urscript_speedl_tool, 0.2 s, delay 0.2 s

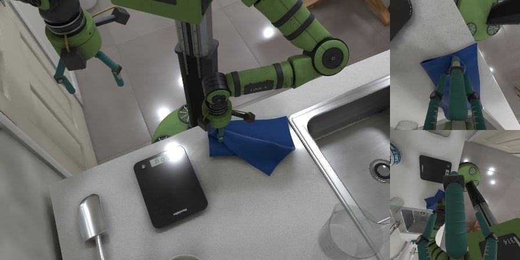R -247 529 426, 0 100 0, -92 0 39, 102. L 1 904 490, 0 100 0, -25 0 97, 42. Camera 942, -7 87 48, 100 8 0

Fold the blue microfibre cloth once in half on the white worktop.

speedl(in_tool([0.000, 0.000, 0.000, 0.00, 0.00, 0.00]), a=5) # right
rq_move(0) # right
speedl(in_tool([-0.110, -0.132, -0.067, 0.00, 0.00, 0.09]), a=5) # left
rq_move(150) # left
